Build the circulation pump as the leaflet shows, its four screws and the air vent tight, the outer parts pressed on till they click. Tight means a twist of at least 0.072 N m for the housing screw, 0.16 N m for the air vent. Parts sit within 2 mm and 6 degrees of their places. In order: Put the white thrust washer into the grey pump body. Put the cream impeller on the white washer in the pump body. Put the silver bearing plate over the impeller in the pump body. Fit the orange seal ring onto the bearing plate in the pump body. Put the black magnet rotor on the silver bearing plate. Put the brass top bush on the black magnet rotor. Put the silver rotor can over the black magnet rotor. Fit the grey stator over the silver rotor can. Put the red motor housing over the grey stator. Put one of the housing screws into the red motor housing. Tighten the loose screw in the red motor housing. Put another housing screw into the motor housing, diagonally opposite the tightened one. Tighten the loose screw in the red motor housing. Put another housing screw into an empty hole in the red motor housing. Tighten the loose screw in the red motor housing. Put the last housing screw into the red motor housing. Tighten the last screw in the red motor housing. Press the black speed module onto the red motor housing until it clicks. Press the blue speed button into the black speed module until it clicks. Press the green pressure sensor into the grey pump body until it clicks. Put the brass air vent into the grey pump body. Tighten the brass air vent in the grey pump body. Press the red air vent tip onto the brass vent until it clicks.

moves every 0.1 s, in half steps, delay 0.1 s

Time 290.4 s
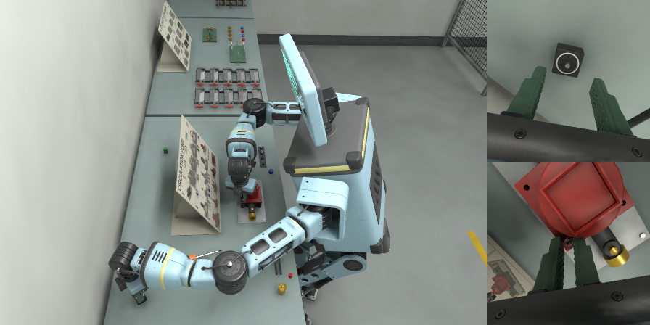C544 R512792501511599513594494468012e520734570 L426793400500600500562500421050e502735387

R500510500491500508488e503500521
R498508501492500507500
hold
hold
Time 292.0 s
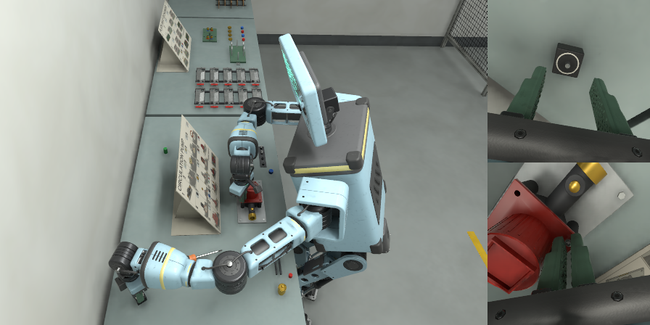C544 R512793501507599508453511412007e521735573 L426793400500600500562500421050e502735387

R500504497508612509500
R500504497508612509500
R499504498508614509500
R499504498508612509500
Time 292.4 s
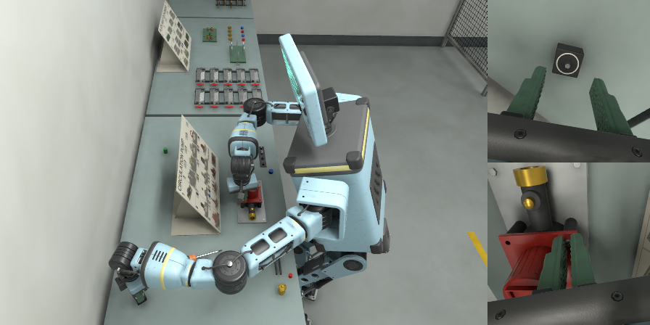C544 R512793501507599509401508489007e521736573 L426793400500600500562500421050e502735387

R499504498508612509500
R499504498509614511500
R499502498509614511500e500498500
R499502498508612512500
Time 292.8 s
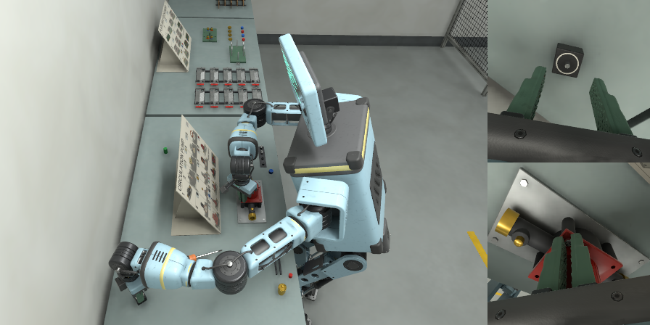C544 R512793501508599509427500568007e521737573 L426793400500600500562500421050e502735387

R499502498509604511500
R499502498505566506500
R499502498504524502510
R499498498506504498505
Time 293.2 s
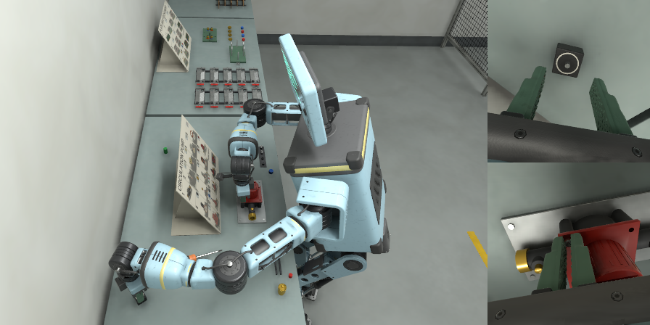C544 R512793501507599508488493599007e521737573 L426793400500600500562500421050e502735387

R499494498508492491500
R499494498502452487500
R497496497494412487500
R499500498488394486500
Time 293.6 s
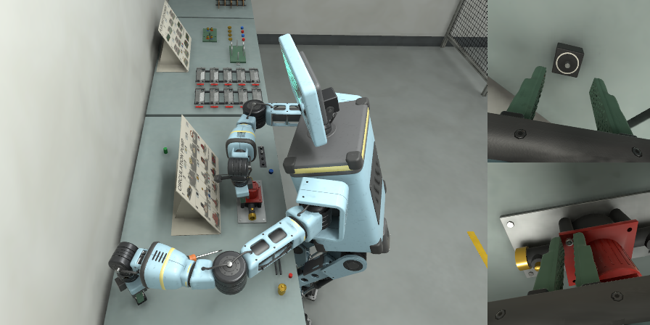C544 R512792500511599513474490596012e520736570 L425793399500600500562500421050e502735387

R499500498487390485500
R500500500487388485500
R500500500487388485500
R500500500487390485500
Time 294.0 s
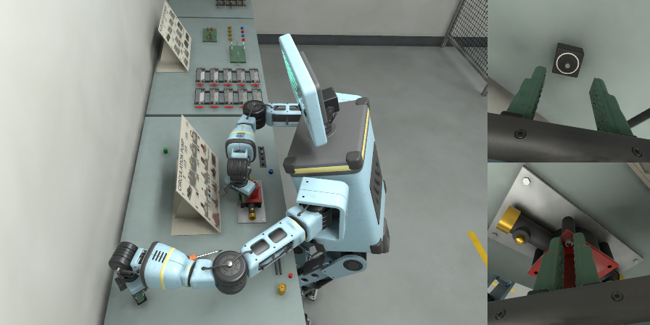C544 R512792500511598514411504546012e520736569 L426793400500600500562500421050e502735387

R500500500487390485500
R500500500487390485500
R500500500487390485500
R500500500487390485500
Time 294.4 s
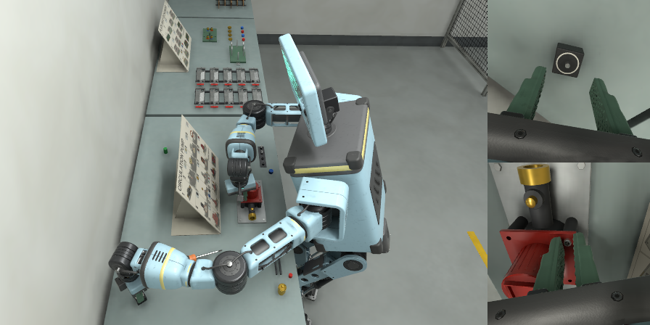C544 R511792500511598513408515464012e520736569 L426793400500600500562500421050e502735387

R500500500487390485500
R500500500487390485500
R500500500487390485500
R500500500487390485500
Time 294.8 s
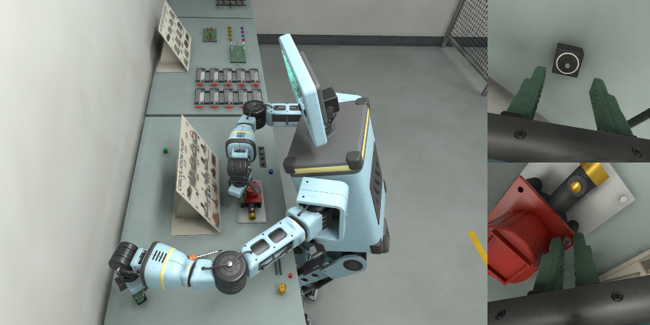C544 R511792500511599513458517411012e520736569 L426793400500600500562500421050e502735387

R500500500487388485500
R500500500487390485500
R500500500487390485500
R501500502487390485500
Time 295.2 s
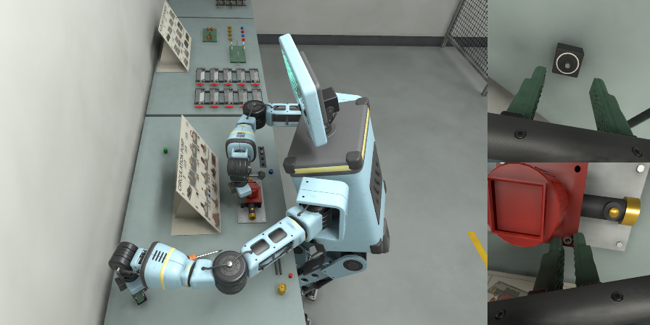C544 R511792500511599513550506414012e520736569 L426793400500600500562500421050e502735387

R503500503488398486500
R503500503493436492500
R501500502499478498500
hold
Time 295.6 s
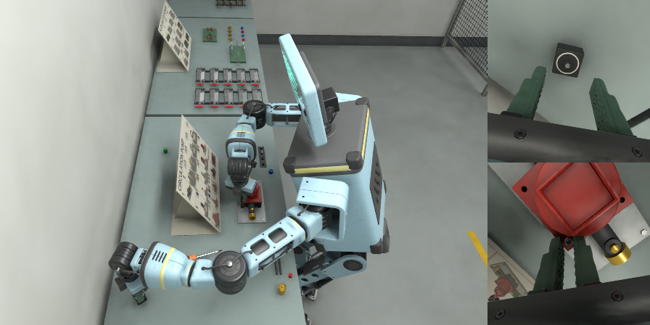C544 R512792500511599513593494463012e520736570 L426793400500600500562500421050e502735387

hold
R500506500494500505500
R500510500489500509488
R498506501492500507500
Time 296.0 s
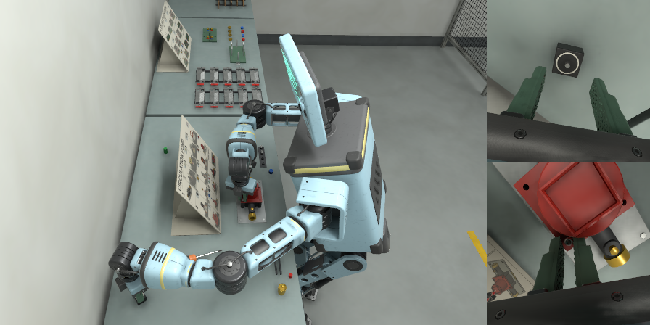C544 R512793500509599511594495468012e520737571 L425793400500600500562500421050e502735387

R500502500
hold
R500502500500508500500
R500502500503548503500
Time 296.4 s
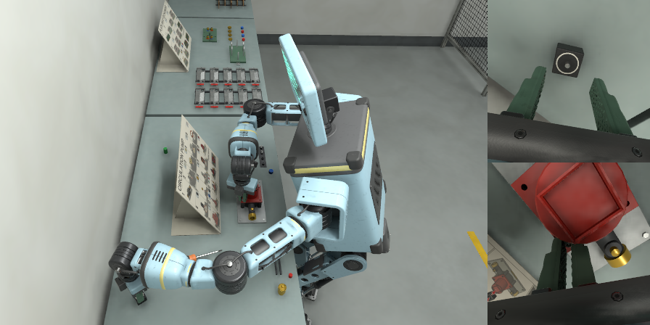C544 R512793501507599508595496468007e521737573 L426793400500600500562500421050e502735387

R500502500507590508500
R500502500508608509500
R500502500508612509500
R500502500508614509500
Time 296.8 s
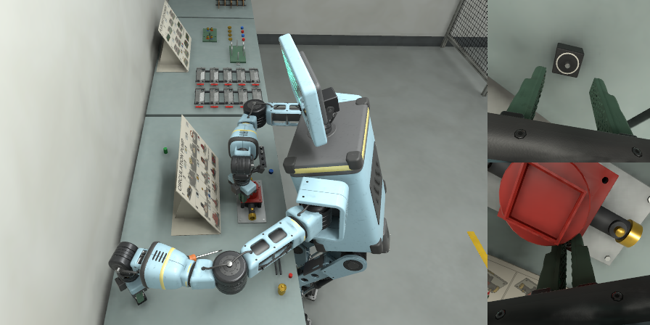C544 R512793501507599508563502422007e521738573 L426793400500600500562500421050e502735387

R500502500508614509500
R500502500508612509500
R500502500508612509500
R499502498508612509500
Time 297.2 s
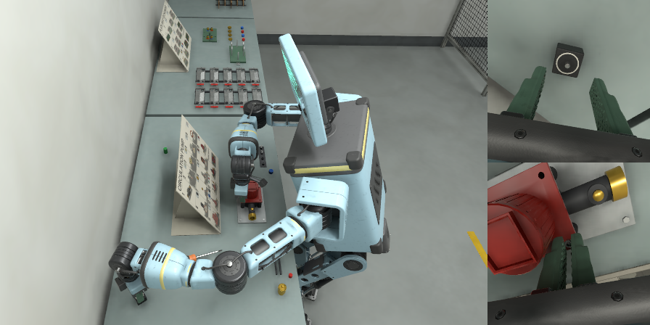C544 R512793501507600507493508401007e521739573 L426793400500600500562500421050e502735387

R499502498509612508500
R499502498509614508500
R499502498508612509500
R499502498508612509500
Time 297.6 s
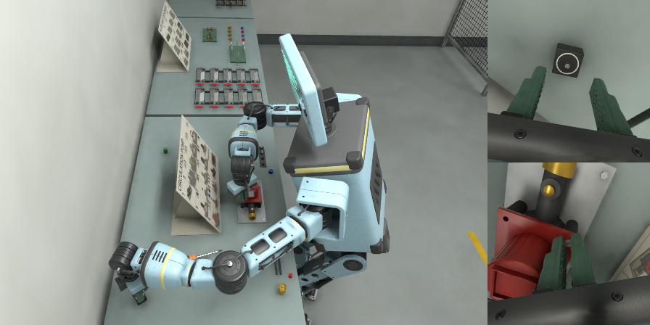C544 R512793501507599508414510449007e521741573 L426793400500600500562500421050e502735387

R499502498508612509500
R499502498506612510500
R499502498506612510500
R499502498508612509500
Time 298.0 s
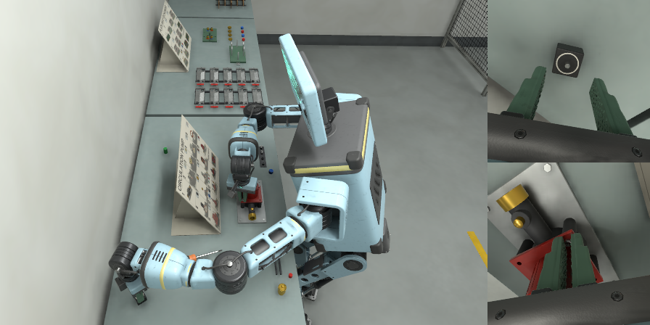C544 R512793501507599508405504531007e521742573 L426793400500600500562500421050e502735387

R499502498508612509500
R499502498509612511500
R499502498508604509500
R499502498505566506500
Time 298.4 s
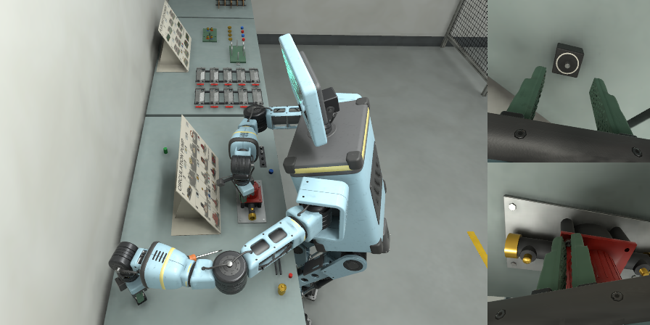C544 R512793501507599508461496592007e522745573 L426793400500600500562500421050e502735387

R499502498504524502510
R499498498506504495505e495486488
R499494498509492489500e490460479
R499494498504452489500e488446484
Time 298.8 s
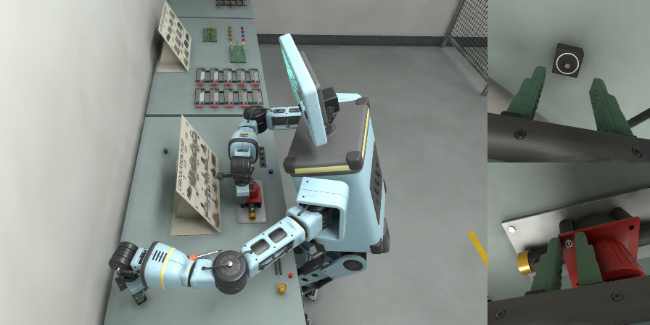C544 R512793500509599509490492599012e522744571 L426793400500600500562500421050e502735387

R497496497494410487500
R499500498487392485500
R499498498487388485500
R500500500487390485500
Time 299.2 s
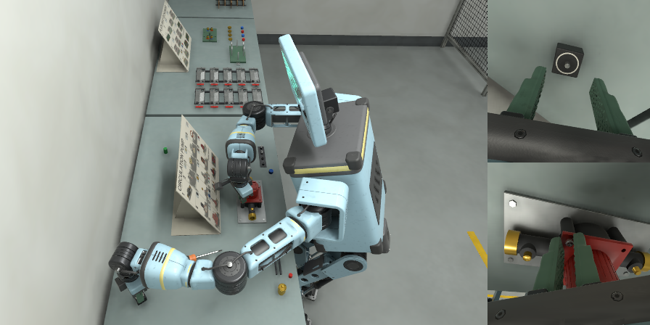C544 R511792500511598513437497578012e520737569 L426793400500600500562500421050e502736387

R500500500487390485500
R500500500487388485500
R500500500487390485500
R500500500487390485500
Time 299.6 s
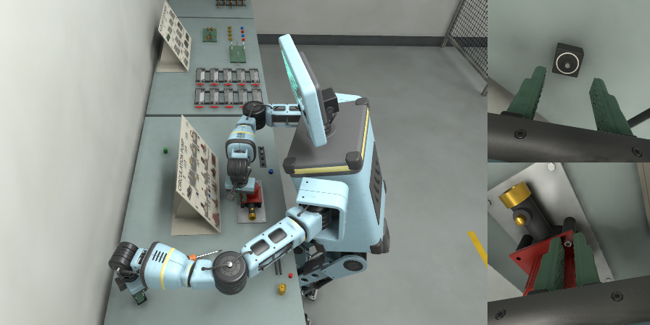C544 R511792500511598513401511504012e520737569 L426793400500600500562500421050e502736387

R500500500487388485500
R500500500487388485500
R500500500487390485500
R500500500487390485500
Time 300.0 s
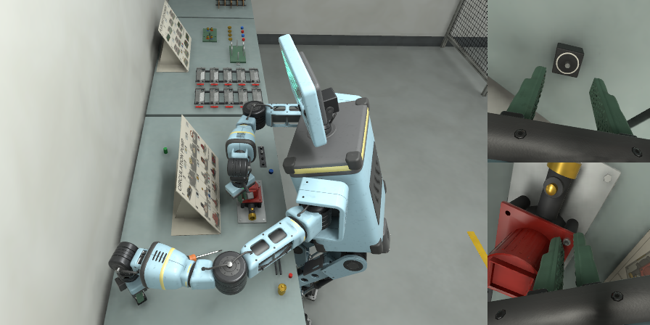C544 R511792500511599513433517428012e520737569 L426793400500600500562500421050e502736387

R500500500487388485500
R501500502487388485500
R503500503488398486500
R503500503492436491500
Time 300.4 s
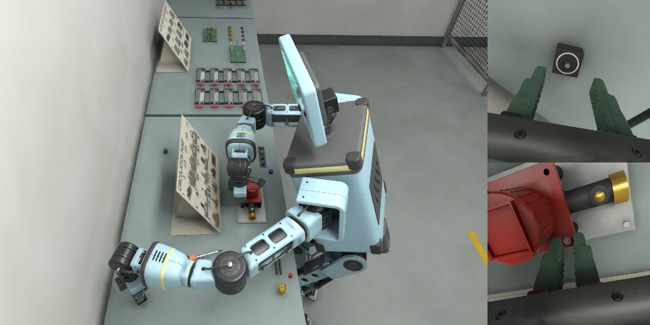C544 R512792500511599513512512401012e520737569 L426793400500600500562500421050e502736387

R501500502497478497500
hold
hold
R500504500494500505500
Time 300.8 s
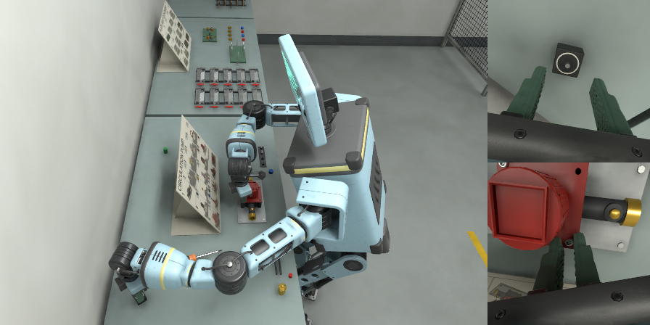C544 R512792501511599513540507409012e520737570 L426793400500600500562500421050e502736387

R500508500488500510487
R500506500
hold
R500504500500500500500
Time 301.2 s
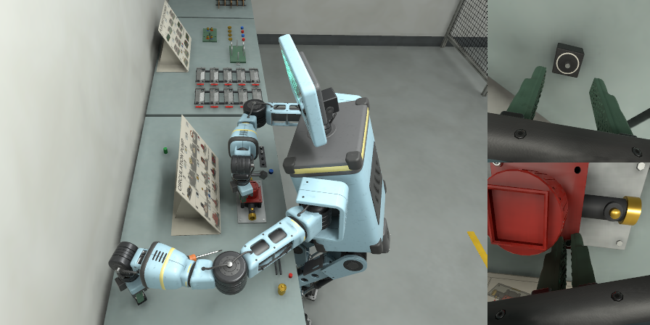C544 R512793501506600507539504408007e521738573 L426792400500600500562500421050e502736387

R500504500500508500500
R500504500503548503500
R500504500507590508500
R500504500508608509500
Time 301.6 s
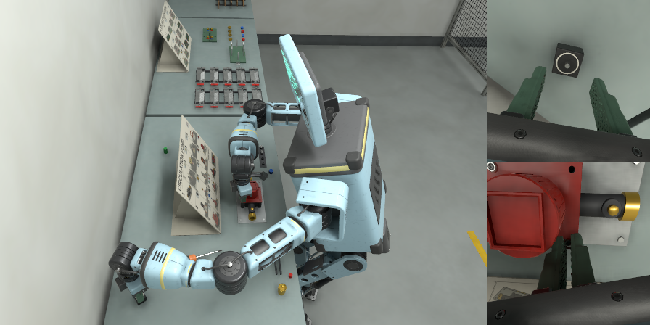C544 R512793501507600507525505403007e521738573 L426793400500600500562500421050e502736387

R500504500508614509500
R502504499507614508500
R502504499507614508500
R502504499507614508500
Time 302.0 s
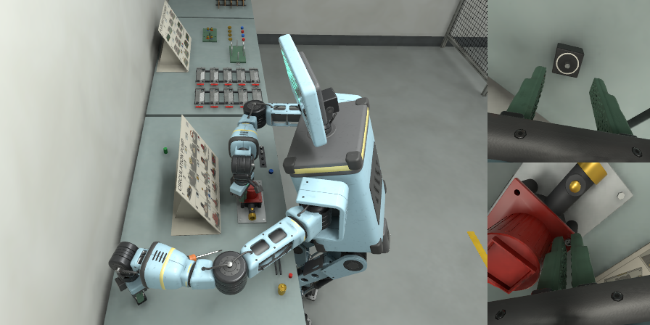C544 R512793501506600507445509417007e521739573 L426793400500600500562500421050e502736387

R502504499507614508500
R500504497507612508500
R500504497508614509500
R499504498508614509500
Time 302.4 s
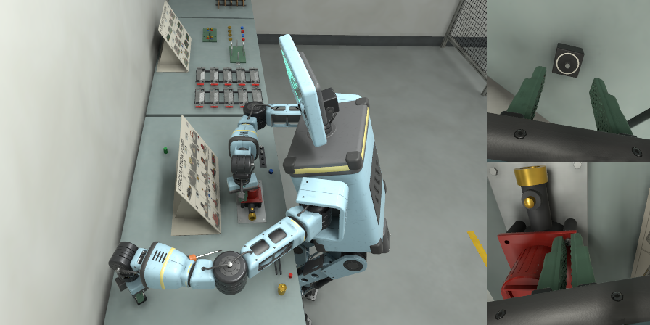C544 R512793501507600507401508487007e521741573 L426793400500600500562500421050e502736387

R499504498507614508500
R499504498508614509500
R499504498508614509500
R499504498508614509500
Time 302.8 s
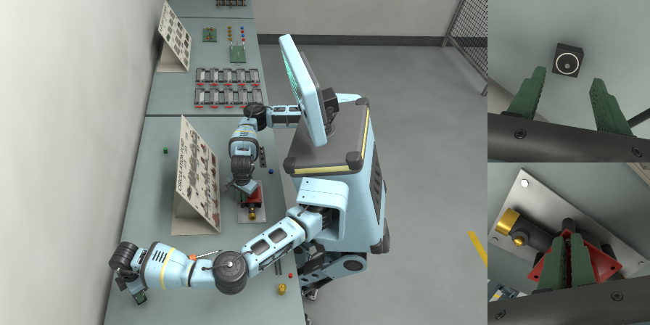C544 R512793501506600507425500567007e521743573 L426793400500600500562500421050e502736387

R500504500507606508500
R500502500504568505500
R503502500503524500510
R503498500508504493505e495482485
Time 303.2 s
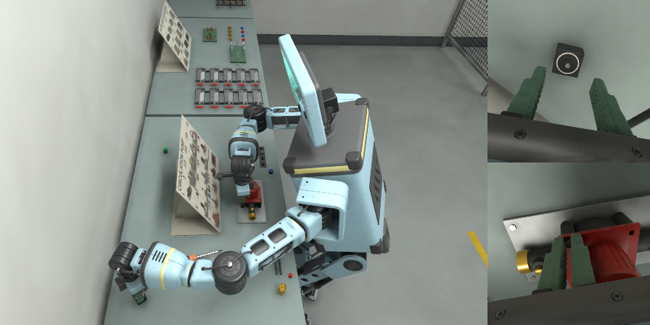C544 R512793500506600507487494599007e522745573 L425793400500600500562500421050e502736387

R502494499512500490500e492464478
R499494498510500494500
R500498500
hold
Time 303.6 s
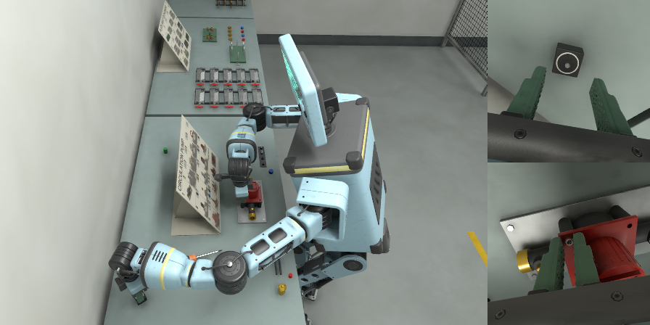C544 R512793500511598513488488599012e521740569 L426793399500600500562500421050e502735387

hold
hold
hold
R500464500e495458504
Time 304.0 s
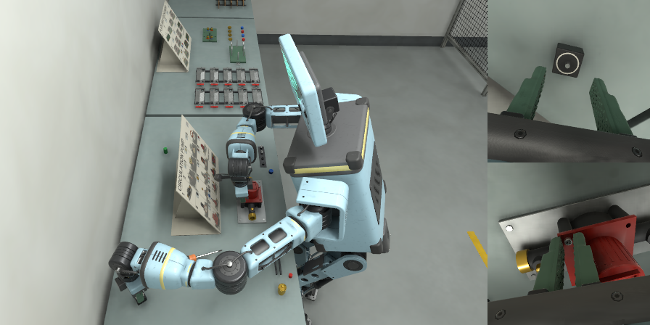C544 R512792500511598514488488599012e521740569 L426793400500600500562500421050e502736387

R500428500500498500500e494414505
R500412503498480501500e498406504
R502414511497460500506e505418512
R509430538496446501500e510444539
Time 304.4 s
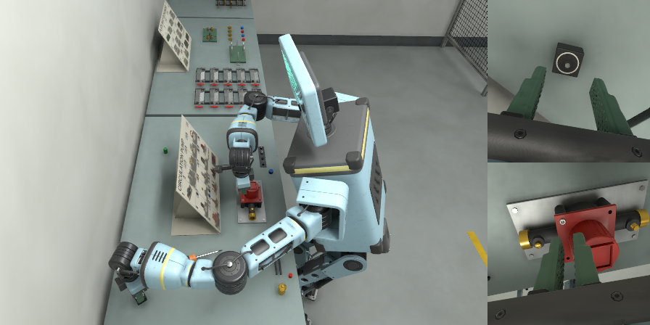C544 R512777501509599514478488597013e520726570 L426792400500600500562500421050e502736387

R514452565496440501500e518452567
R519476581496438501500e525460581
R522488587496436501500e530480587
R522496587496436498500e535502596
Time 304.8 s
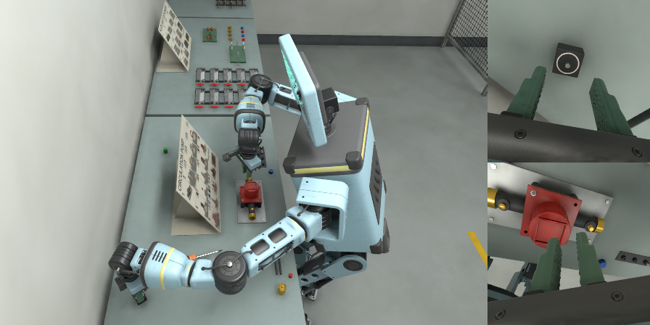C544 R515768513502599513442490581018e524714583 L425793400500600500562500421050e502736387

R522502587496436498500
R522508587496436498500
R522512587497436497500
R522516587497436497500
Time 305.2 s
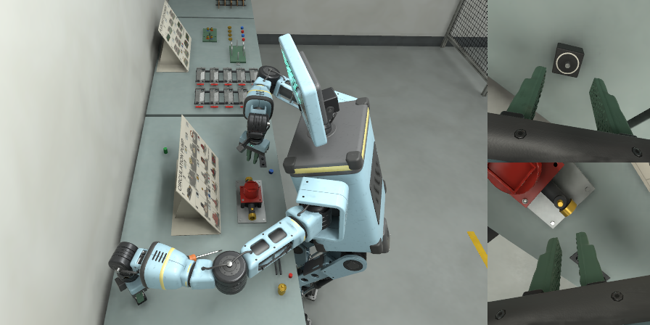C544 R520769535496600509408493538018e533716604 L426793400500600500562500421050e502735387

R523520585497434497500
R524524583497436497500
R522528581497436497500
R522534581499436496500e589522566
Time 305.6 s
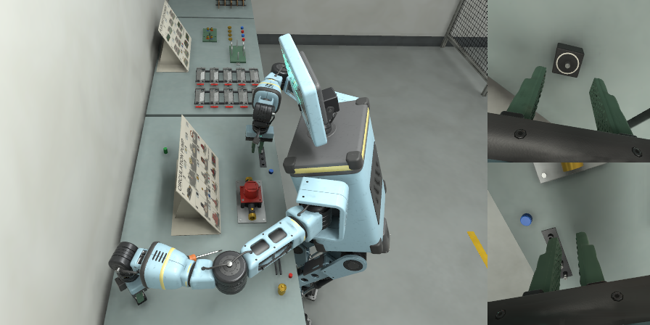C544 R525774554495600504401495490018e548723623 L426793400500600500562500421050e502735387

R522538581499436496500
R523538578499434496500
R523542575499434496500
R522548571500436494500
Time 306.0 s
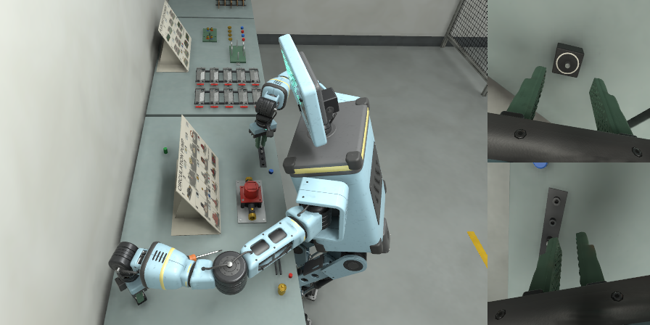C544 R530782571497600500417497444018e569729637 L426793400500600500562500421050e502736387

R517552562500440494500
R511552541500450497500
R507548520502462499500
R502528509502478499500
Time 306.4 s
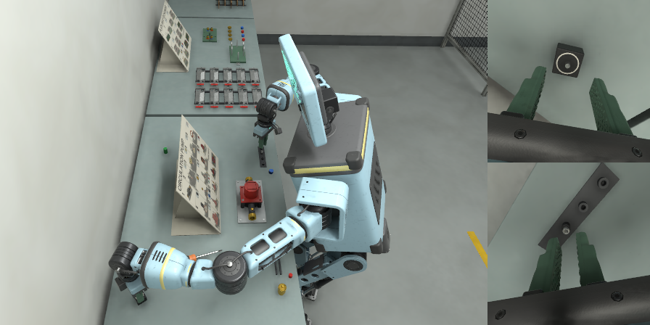C544 R533792582500600499444499417018e584733641 L426793400500600500562500421050e502736387

hold
hold
hold
hold
R499514498
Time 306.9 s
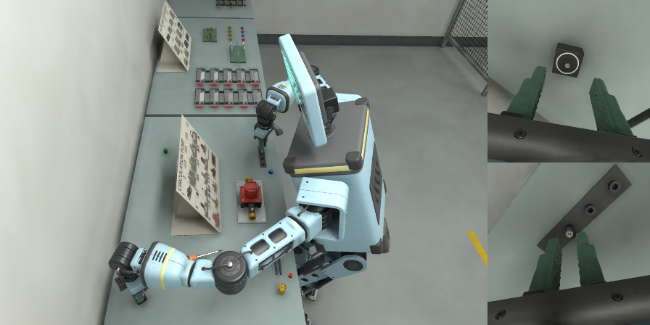C544 R533796583500600500452500412018e584735641 L426793400500600500562500421050e502736387

R499528498
R500530500
R500524500
R500514500
